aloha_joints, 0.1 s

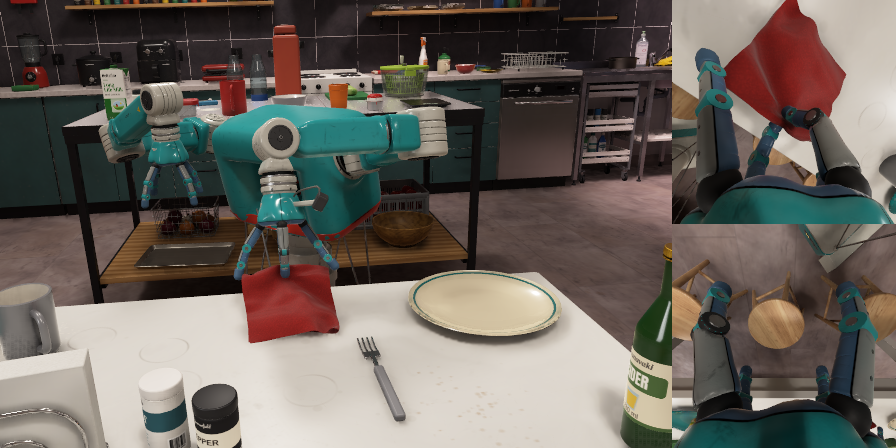R joints 104 22 -49 85 91 -115 -4, 447 9 102, 0 0 -100, 0 100 0, 126, tips 0 -73 123, 72 0 123, 0 72 123, -72 0 123. L joints 103 85 -81 93 -92 88 77, 559 458 66, 22 23 -95, 65 69 31, 0, tips 0 6 123, 82 0 119, 0 -6 122, -75 0 122. Torso joints 185. Camera 1182 1079 426, -74 -60 -31, -62 78 -3
[1.792, 1.482, -1.410, 1.622, -1.612, 1.531, 1.350, 0.00, 0.000, 0.006, 0.123, 0.082, 0.000, 0.119, 0.000, -0.006, 0.122, -0.075, 0.000, 0.122, 1.821, 0.379, -0.855, 1.490, 1.587, -2.002, -0.071, 1.00, 0.000, -0.073, 0.123, 0.072, 0.000, 0.123, 0.000, 0.072, 0.123, -0.072, 0.000, 0.123, 0.185]

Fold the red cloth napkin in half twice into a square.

[1.793, 1.503, -1.458, 1.747, -1.637, 1.487, 1.457, 0.00, 0.000, -0.026, 0.094, 0.085, 0.000, 0.117, 0.000, 0.034, 0.078, -0.076, 0.000, 0.122, 1.819, 0.379, -0.856, 1.492, 1.586, -2.001, -0.070, 1.00, 0.000, -0.073, 0.123, 0.072, 0.000, 0.123, 0.000, 0.072, 0.123, -0.072, 0.000, 0.123, 0.186]
